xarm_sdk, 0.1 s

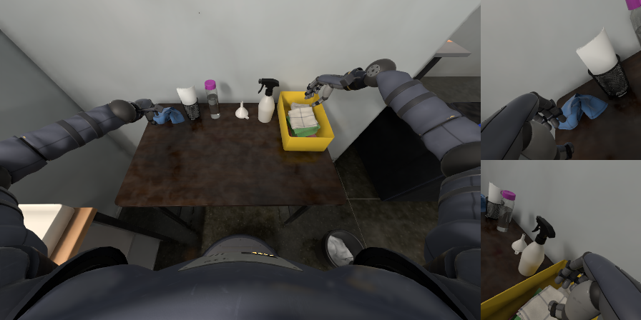R 682 -290 880, 8 26 -96, 87 45 19, 28, tips 15 26 124, 21 68 126, 4 68 125, -13 69 122, -27 71 109. L 663 381 798, 24 5 -97, -95 -18 -25, 33, tips 15 -23 124, 21 -71 126, 4 -71 125, -13 -72 122, -28 -74 109. Base. Head 0 57. Camera 120 0 1300, 54 0 -84, 0 -100 0
right.set_servo_cartesian([682.4, -290.2, 879.9, 168.6, -11.1, 119.5])
right.set_gripper_position(244)
right.move_thumb(15.1, 25.6, 124.3)
right.move_index(21.0, 68.2, 125.8)
right.move_middle(4.1, 68.1, 125.2)
right.move_ring(-12.7, 69.0, 121.9)
right.move_little(-27.4, 70.8, 109.0)
left.set_servo_cartesian([662.6, 381.4, 798.2, -165.7, 0.0, -79.3])
left.set_gripper_position(296)
left.move_thumb(14.7, -22.8, 124.4)
left.move_index(21.0, -71.4, 125.7)
left.move_middle(3.9, -71.1, 125.5)
left.move_ring(-12.6, -71.7, 121.8)
left.move_little(-27.8, -74.1, 109.3)
base.move(0.0, 0.0, 0.0)
head.move(0.1, 57.4)

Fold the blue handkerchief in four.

right.set_servo_cartesian([667.4, -282.3, 880.5, 164.3, -14.4, 125.1])
right.move_thumb(15.2, 24.9, 124.6)
right.move_index(21.0, 68.4, 125.8)
right.move_middle(4.1, 68.0, 125.3)
right.move_ring(-12.7, 69.0, 121.8)
right.move_little(-27.5, 70.4, 109.0)
left.set_servo_cartesian([666.5, 387.3, 796.4, -164.8, -0.3, -77.8])
left.set_gripper_position(297)
left.move_thumb(15.0, -23.4, 124.4)
left.move_index(21.0, -71.0, 125.7)
left.move_middle(3.9, -71.2, 125.5)
left.move_ring(-12.6, -71.8, 121.8)
left.move_little(-27.8, -74.3, 109.3)
